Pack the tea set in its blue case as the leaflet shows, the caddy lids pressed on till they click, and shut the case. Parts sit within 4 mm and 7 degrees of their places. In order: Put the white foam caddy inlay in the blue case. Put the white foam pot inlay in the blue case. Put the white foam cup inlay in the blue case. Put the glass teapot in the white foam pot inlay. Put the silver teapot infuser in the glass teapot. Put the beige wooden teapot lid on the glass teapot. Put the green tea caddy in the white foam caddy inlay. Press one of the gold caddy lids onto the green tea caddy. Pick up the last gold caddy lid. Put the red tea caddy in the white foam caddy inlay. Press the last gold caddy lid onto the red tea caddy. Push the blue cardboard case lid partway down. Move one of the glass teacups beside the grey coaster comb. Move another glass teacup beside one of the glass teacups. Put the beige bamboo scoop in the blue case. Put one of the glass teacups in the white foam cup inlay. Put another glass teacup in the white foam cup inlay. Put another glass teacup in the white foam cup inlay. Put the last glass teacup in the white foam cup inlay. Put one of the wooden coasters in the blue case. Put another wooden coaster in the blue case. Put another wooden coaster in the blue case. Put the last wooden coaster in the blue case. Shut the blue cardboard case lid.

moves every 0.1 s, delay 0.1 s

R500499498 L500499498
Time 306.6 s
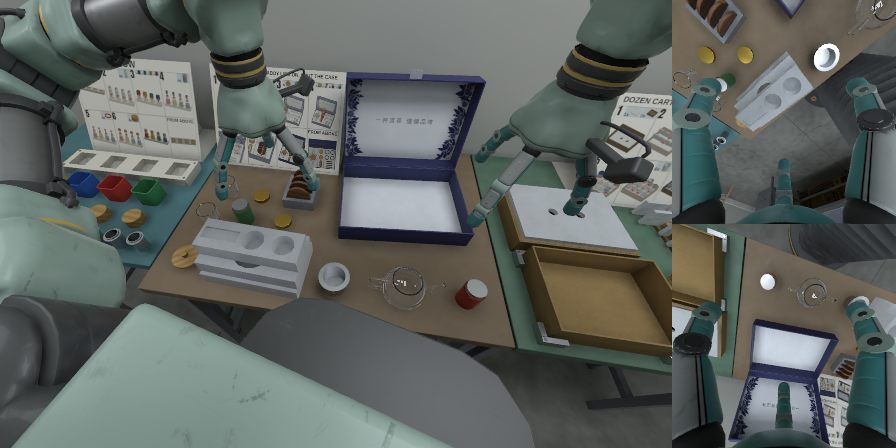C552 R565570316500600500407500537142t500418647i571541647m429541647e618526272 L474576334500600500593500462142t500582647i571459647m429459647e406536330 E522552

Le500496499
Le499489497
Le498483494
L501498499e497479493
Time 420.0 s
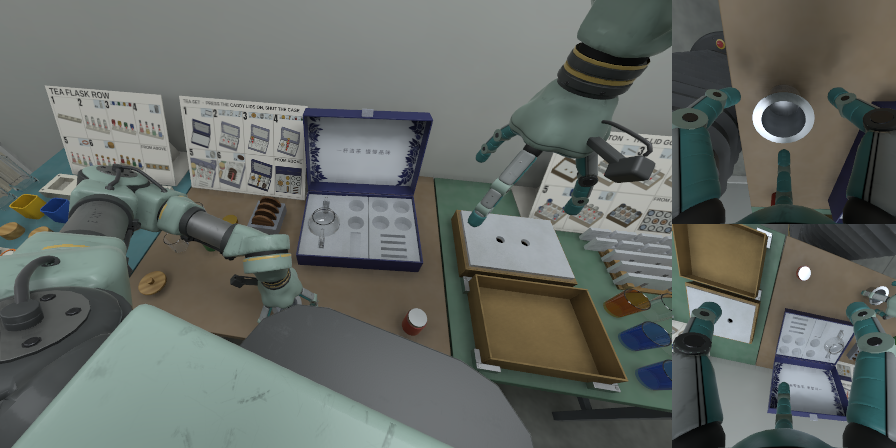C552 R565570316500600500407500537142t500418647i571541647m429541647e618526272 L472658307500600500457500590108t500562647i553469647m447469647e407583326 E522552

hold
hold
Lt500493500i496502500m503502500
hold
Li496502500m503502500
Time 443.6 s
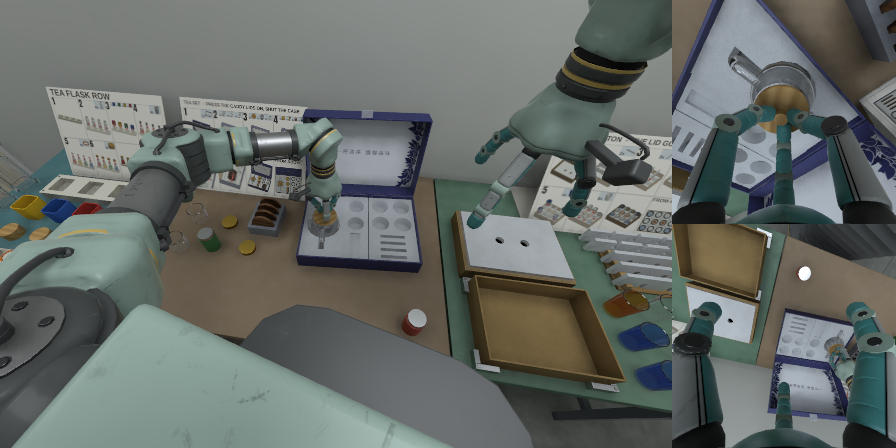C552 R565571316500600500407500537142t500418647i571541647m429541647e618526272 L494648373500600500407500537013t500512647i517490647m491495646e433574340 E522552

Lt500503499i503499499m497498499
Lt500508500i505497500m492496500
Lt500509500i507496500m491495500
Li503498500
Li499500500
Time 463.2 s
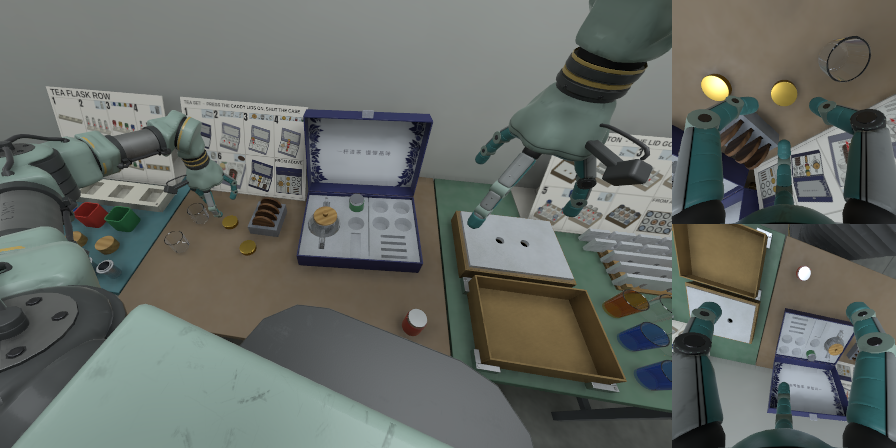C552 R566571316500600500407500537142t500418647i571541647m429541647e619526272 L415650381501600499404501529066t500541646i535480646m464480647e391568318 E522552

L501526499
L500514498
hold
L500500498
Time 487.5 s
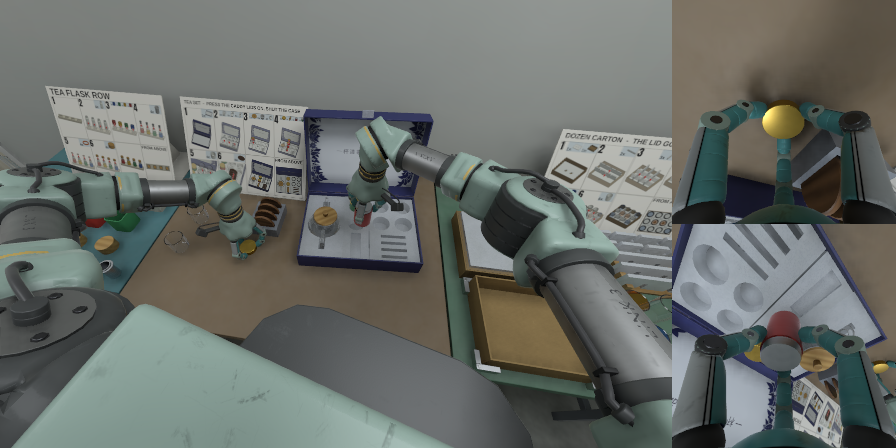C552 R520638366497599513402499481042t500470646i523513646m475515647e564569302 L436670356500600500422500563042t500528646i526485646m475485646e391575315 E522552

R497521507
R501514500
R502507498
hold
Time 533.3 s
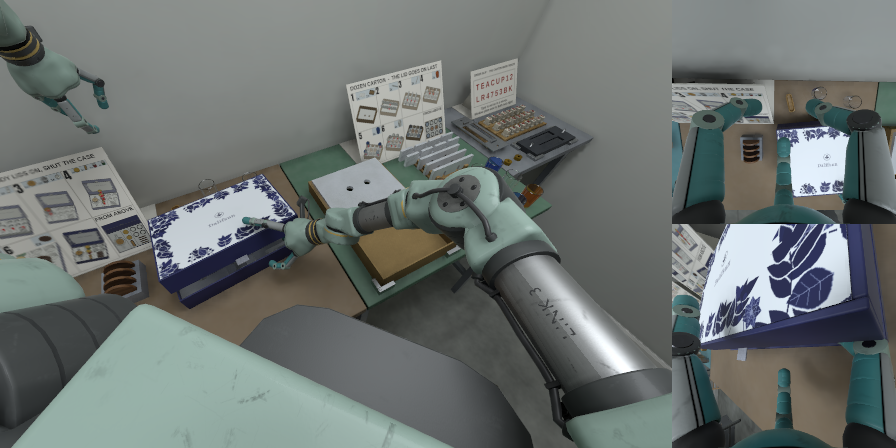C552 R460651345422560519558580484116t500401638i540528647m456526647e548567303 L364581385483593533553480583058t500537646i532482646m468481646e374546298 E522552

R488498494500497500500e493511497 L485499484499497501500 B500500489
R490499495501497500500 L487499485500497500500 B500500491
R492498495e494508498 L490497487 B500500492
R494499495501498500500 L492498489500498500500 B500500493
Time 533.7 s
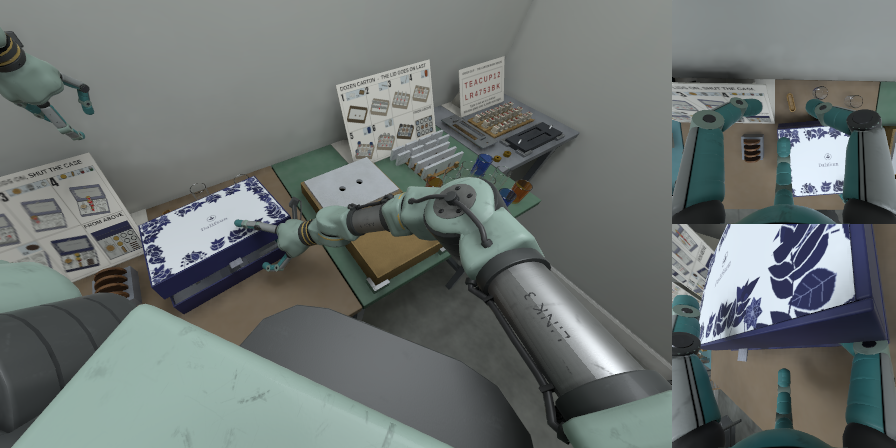C552 R456651344422560517559580486116t500401638i540528647m456526647e547571302 L359582381481593532550481584058t500537646i532482646m468481646e372549294 E522552

R495498496500498500500e495506499 L494498492 B500500495
L496498494
hold
hold
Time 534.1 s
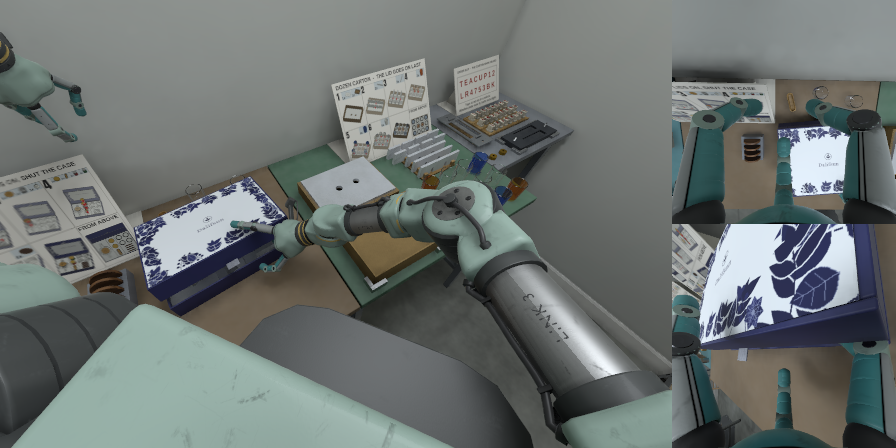C552 R454650343422560516559580487116t500401638i540528647m456526647e547572302 L356581379481593532549481585058t500537646i532482646m468481646e372549293 E522552

R500498498
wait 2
R501498498500500500500 L501497498
Re498501500 Le502500504
R501497499e498501501 Le503503505
Re499501502 Le503507506
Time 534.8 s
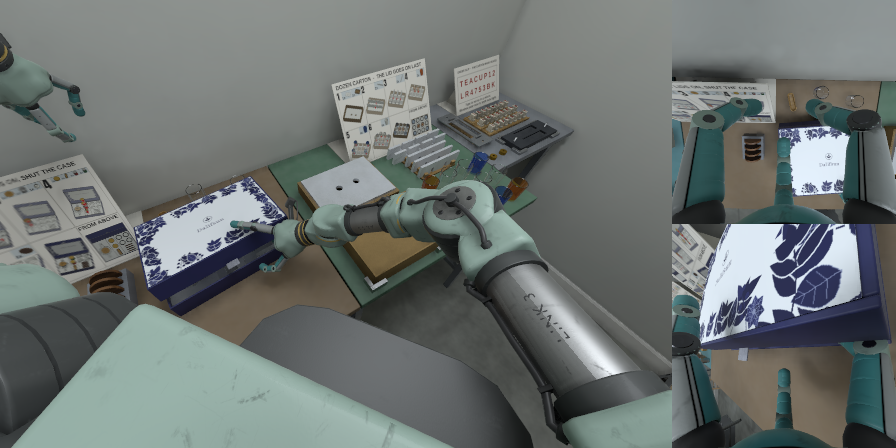C552 R454650343422560516559580487116t500401638i540528647m456526647e547572302 L356581378481593532549481585058t500537646i532482646m468481646e372550293 E522552

Re500501503 Le504510508
Re500501504 Le505512509
Re500502504 Le506513510
Re500502503 Le506513510
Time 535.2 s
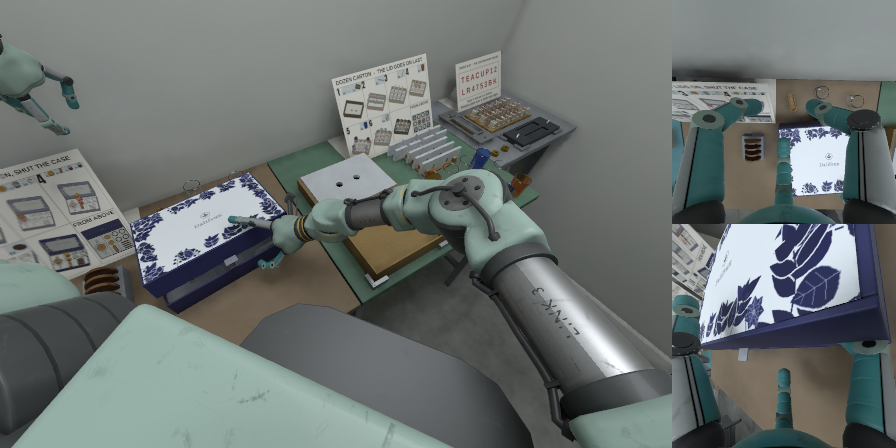C552 R454645343422560516559580487116t500401638i540528647m456526647e548567303 L356576378481593532549481585058t500537646i532482646m468481646e373548294 E522552

R500497498e500502503 Le506512510
R500497498e499502502 Le507511510
Re499503501 Le507510509
Re498503501 Le506509509
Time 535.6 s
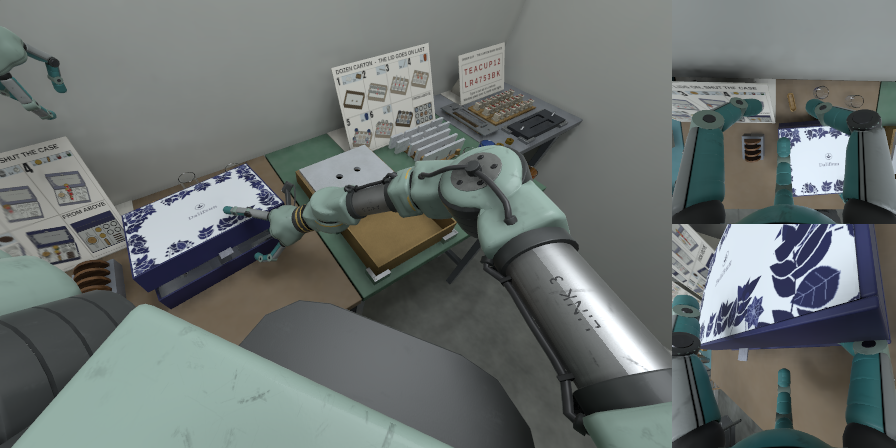C552 R454636343422560516559580487116t500401638i540528647m456526647e549559304 L356567378481593532549481585058t500537646i532482646m468481646e374544297 E522552

Re498503500 Le506507507
R500499498e497502500 L501498498e505504506
hold
hold
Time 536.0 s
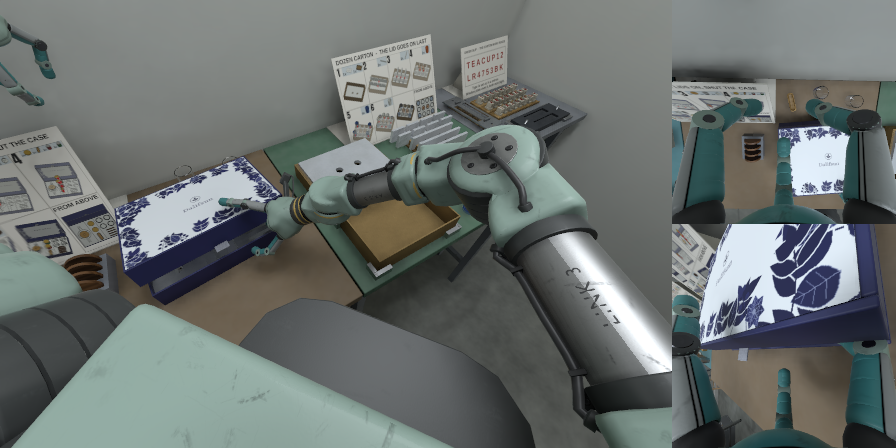C552 R454630343422560516559580487116t500401638i540528647m456526647e550553304 L356560378481593532549481585058t500537646i532482646m468481646e376541299 E522552

hold
hold
hold
R501499499 L502502499501496499500t500504500i504498500m496498500
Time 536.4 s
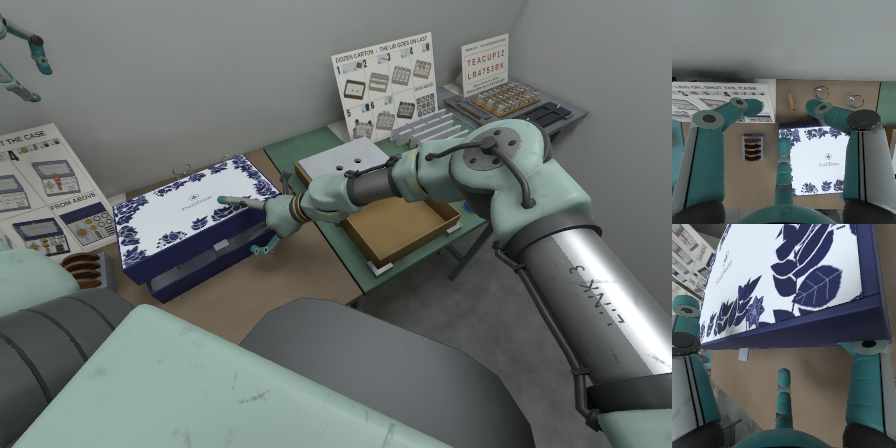C552 R454628343422560516559580487116t500401638i540528647m456526647e550552304 L356559378481593532549481585058t500537646i532482646m468481646e376540299 E522552

L505504500501491497500
L508507502502486496500
L510508503502483494500
L511510504502481494500
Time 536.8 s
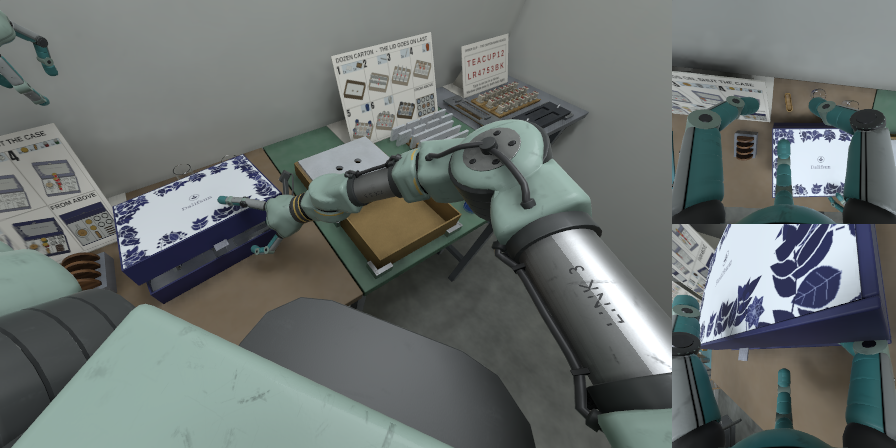C552 R454629343422560516559580487116t500401638i540528647m456526647e550552304 L358561379481593531539478590065t500540646i535480646m465480646e376540299 E522552

L511510504502480493500
L511511504502479493500
L511511504502479494500
L511510504503480494500
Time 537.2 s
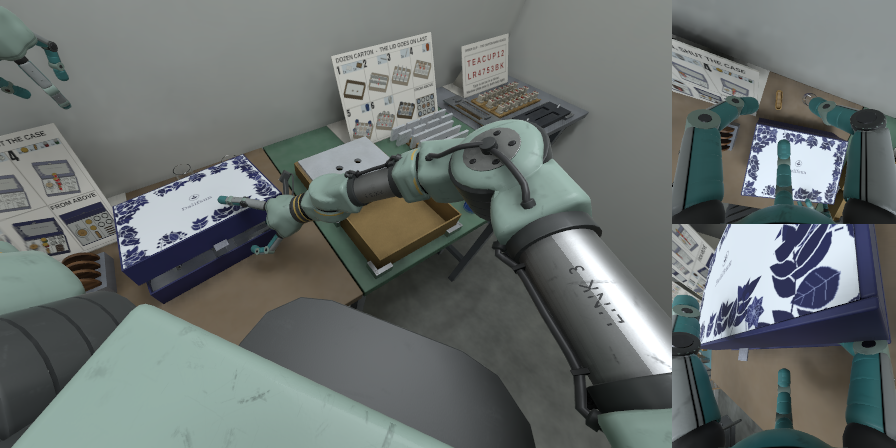C552 R454629343422560516559580487116t500401638i540528647m456526647e550552304 L361565381481594528515474596066t500540646i535480646m465479646e377540301 E522552

L512510504503480494500
L511510504503480493500
L511511505502479493500
L510511505502479493500
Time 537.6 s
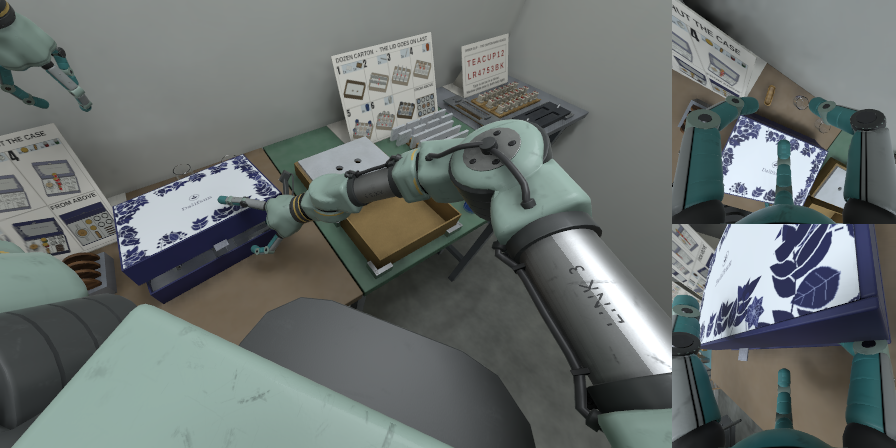C552 R454629343422560516559580487116t500401638i540528647m456526647e550552304 L365569383481595527490471595066t500540646i535480646m465479646e378541302 E522552

L511510504502479493500
L511510504503480494500
L512510504503480494500
L512510504503480494500
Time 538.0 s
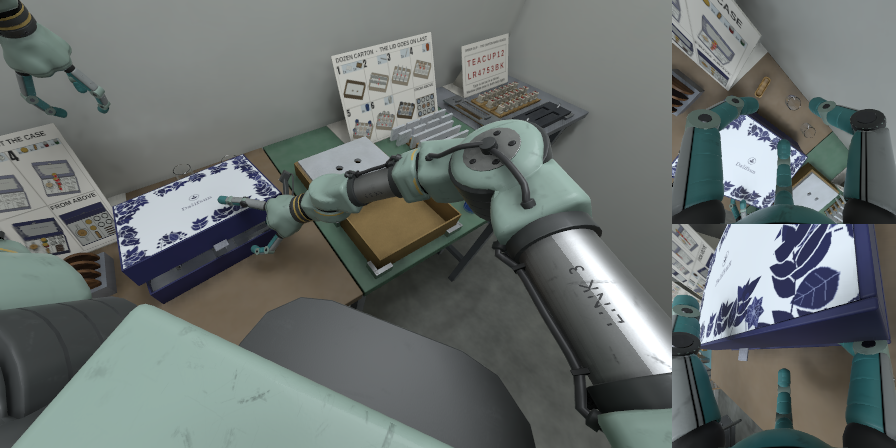C552 R454629343422560516559580487116t500401638i540528647m456526647e550552304 L368574385483595524465471589066t500540646i535480646m465479646e379542304 E522552

L511510504502479493500
L511510504502479493500
L511510504502479493500
L511510504503480493500
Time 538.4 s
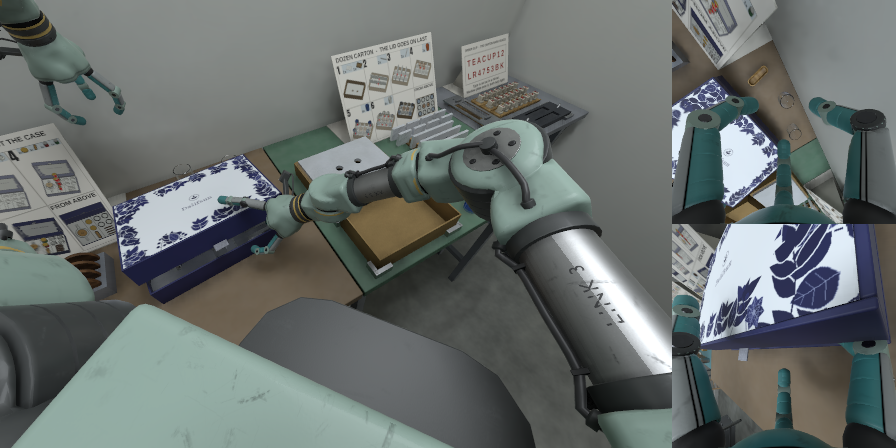C552 R454629343422560516559580487116t500401638i540528647m456526647e550552304 L372578387484596523442472577066t500540646i535480646m465479646e380542306 E522552

L511511504502480493500
L512514506502480494500
L512516508502479494500
L512521511501479494500
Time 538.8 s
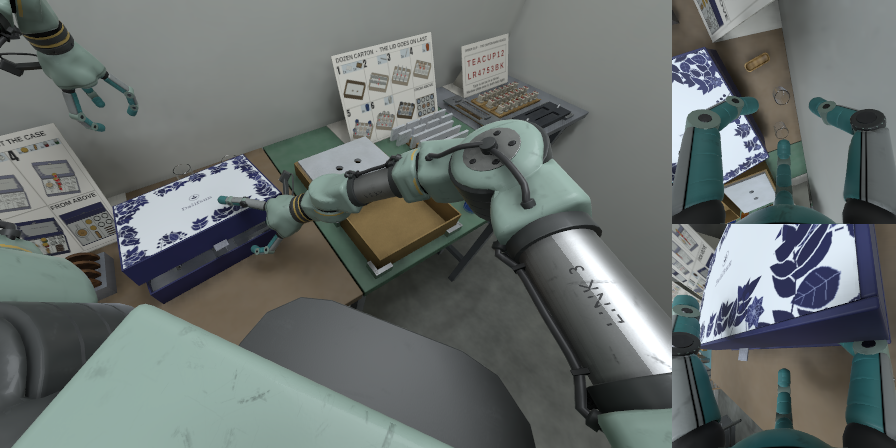C552 R454629343422560516559580487116t500401638i540528647m456526647e550552304 L375582390486597521424476560066t500540646i535480646m465479646e381543308 E522552

L511525513501479494500
L511528514500479494500
L511528515500479495500
L511528515500479495500
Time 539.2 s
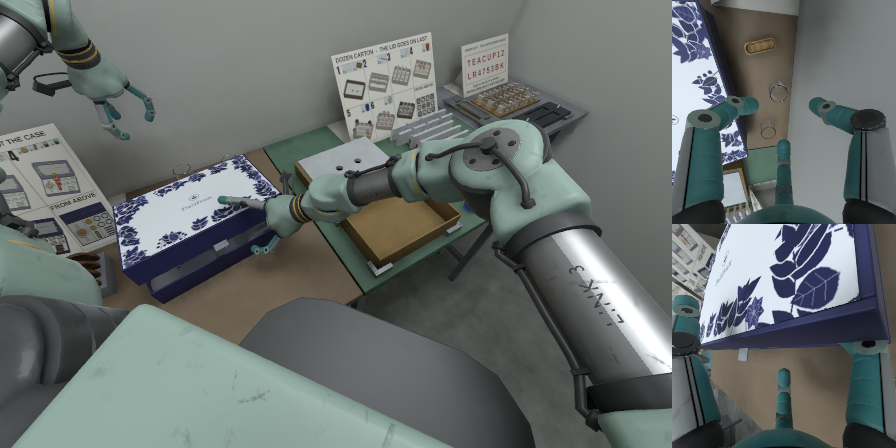C552 R454629343422560516559580487116t500401638i540528647m456526647e550552304 L379591394488598519410481539066t500540646i535480646m465479646e385545312 E522552

L512529515500479495500
L512530514500479495500
L511533514500480495500
L509539512501484496500
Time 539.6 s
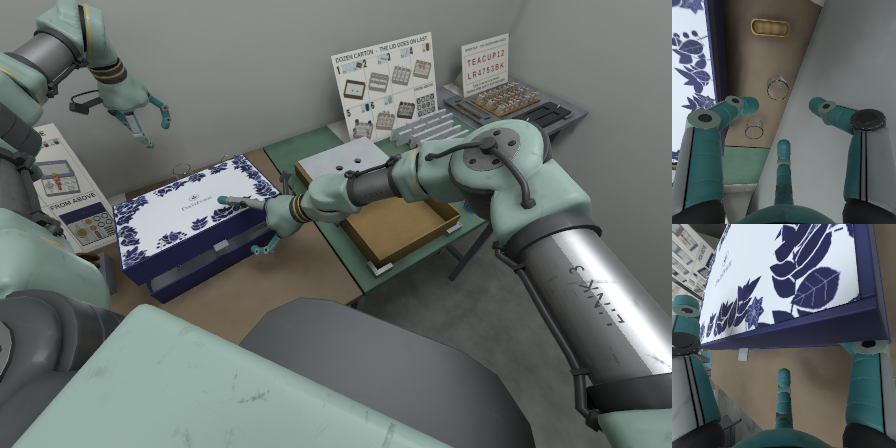C552 R454629343422560516559580487116t500401638i540528647m456526647e550552304 L383602400490598515402487516066t500540646i535480646m465479646e391548319 E522552

L506545509501489497500
L503546505501494498500
L501543502
L501534500
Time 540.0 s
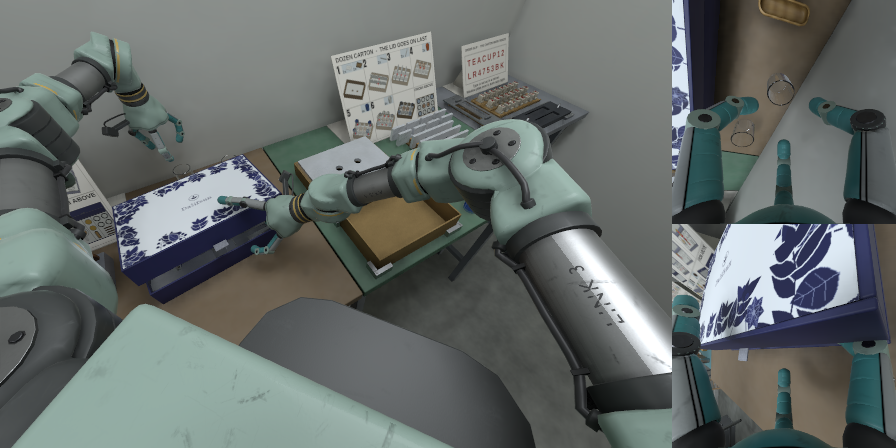C552 R454629343422560516559580487116t500401638i540528647m456526647e550552304 L384617404491599514400491503066t500540646i535480646m465479646e396555324 E522552

L501524499
L501513499
L501505498
hold
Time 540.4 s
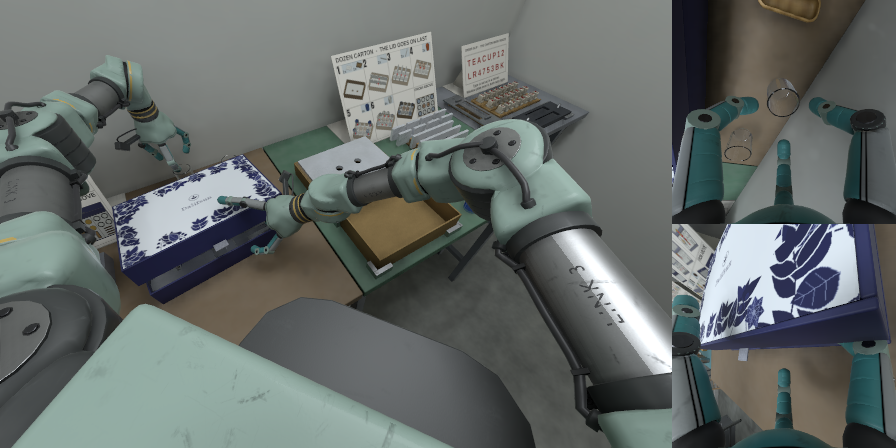C552 R454629343422560516559580487116t500401638i540528647m456526647e550552304 L384626404492599515400491503066t500540646i535480646m465479646e398559325 E522552

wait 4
L502497498
hold
L503497498
hold
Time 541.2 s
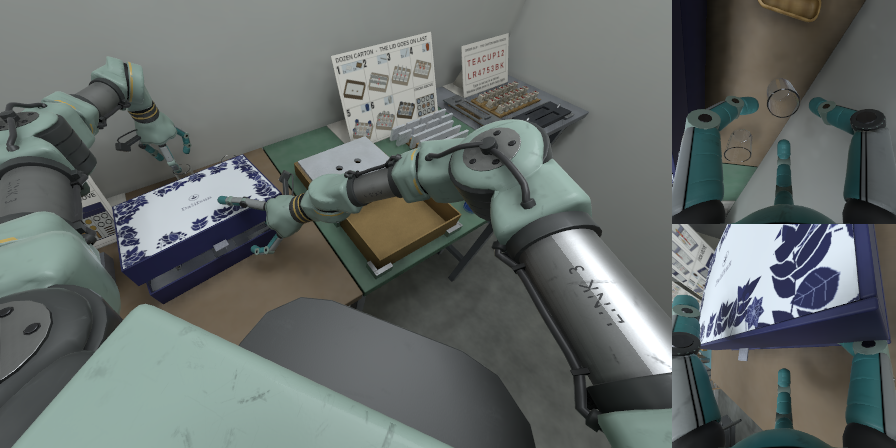C552 R454629343422560516559580487116t500401638i540528647m456526647e550552304 L384626404492599515400491503066t500540646i535480646m465479646e398560325 E522552

hold
hold
L500502499
L498507500
L498513502
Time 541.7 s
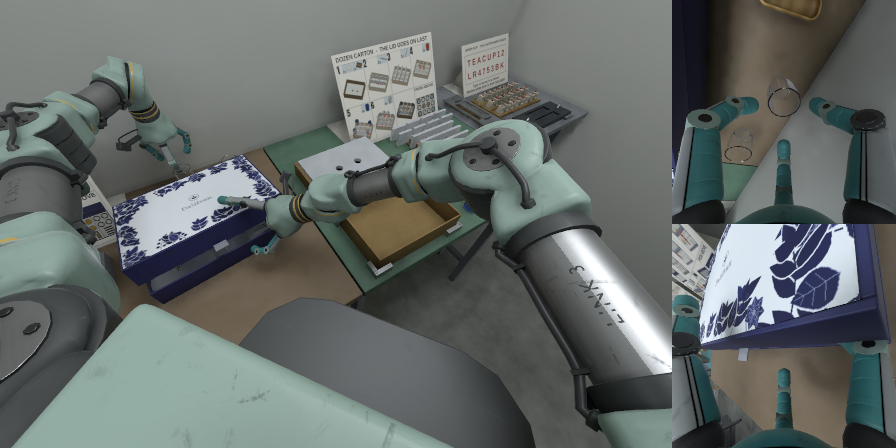C552 R454629343422560516559580487116t500401638i540528647m456526647e550552304 L385626404491599515400491503066t500540646i535480646m465479646e398560325 E522552

L498517503
L499520502
L499521500500499501500
L500519498
